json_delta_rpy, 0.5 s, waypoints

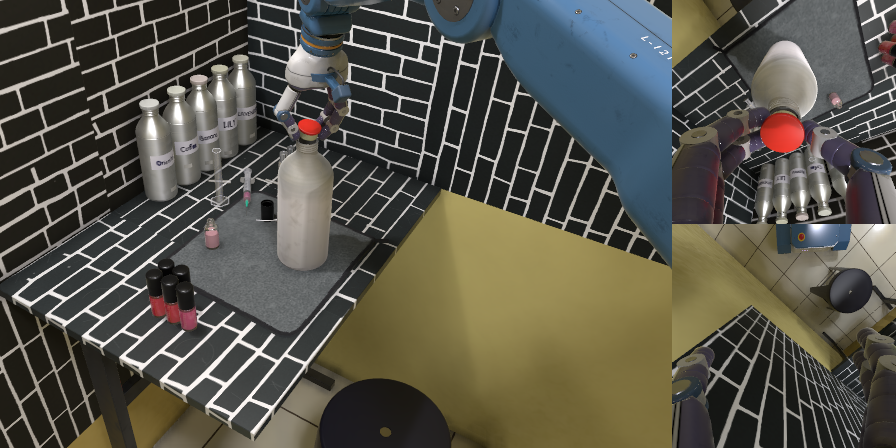R 549 -225 443, 0 0 -100, 0 100 0, 126, tips 0 -75 146, 12 74 147, -12 74 147. L 748 352 269, 20 4 -98, -19 98 0, 26, tips 0 23 146, 12 -21 147, -12 -20 146. Camera -39 563 703, 75 -26 -61, -28 -96 7

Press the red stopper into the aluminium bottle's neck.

{"right": {"position": {"x": 0.1, "y": 0.0, "z": 0.0}, "rotation": {"roll": 0.0, "pitch": -0.1, "yaw": 0.0}}, "left": {"position": {"x": 0.7, "y": 0.3, "z": -3.6}, "grip": 0.19, "thumb": {"thumb_x": 0.0, "thumb_y": -1.8, "thumb_z": -0.6}, "index": {"index_x": 0.0, "index_y": 1.4, "index_z": -0.3}, "middle": {"middle_x": 0.0, "middle_y": 0.5, "middle_z": -0.4}}}
